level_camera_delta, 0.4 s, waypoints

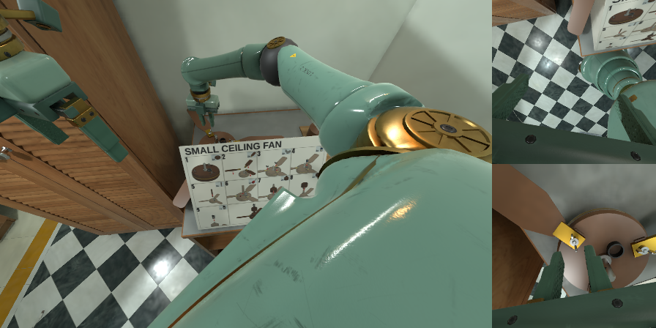R -161 464 544, -1 100 1, 99 1 -12, 27. L -248 187 173, 0 100 0, 96 0 -29, 110. Base. Head -46 54. Camera 1395, 0 81 58, 100 0 0

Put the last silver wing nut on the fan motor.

R500488500500500500500 L500500500 B500500500
